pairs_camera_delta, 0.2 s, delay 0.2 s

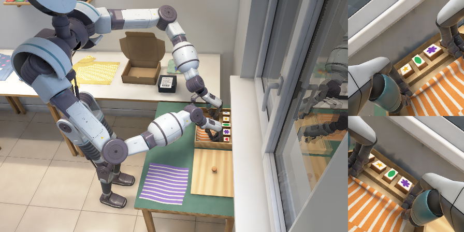R 223 123 1605, 4 69 72, 100 -1 -5, 0, tips 22 55 152, 30 72 154, 6 67 154. L 246 -7 1732, 7 69 72, -98 -8 17, 0, tips 20 -51 152, 30 -65 155, 5 -61 153. Camera 1270, -5 -70 -71

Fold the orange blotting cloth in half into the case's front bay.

R: position x=+8 y=+0 z=-2 grip=+1 thumb thumb_x=+4 thumb_y=+30 thumb_z=-15 index index_x=-1 index_y=-18 index_z=-7 middle middle_x=+1 middle_y=-9 middle_z=-4 | L: position x=+9 y=-1 z=-3 thumb thumb_x=+6 thumb_y=-31 thumb_z=-14 index index_x=-2 index_y=+25 index_z=-11 middle middle_x=+1 middle_y=+8 middle_z=-4
